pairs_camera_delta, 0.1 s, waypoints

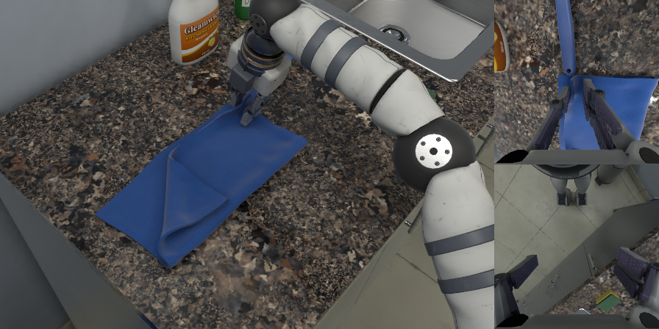R 460 30 631, -5 62 79, -100 1 -7, 120. L -4 -100 876, -18 42 89, 74 65 -16, 22. Camera 1578, 5 -62 -79

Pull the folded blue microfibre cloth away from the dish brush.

R: position x=+0 y=+0 z=+0 | L: position x=-2 y=-6 z=-1 rotation rx=-0.6 ry=-0.1 rz=+0.3
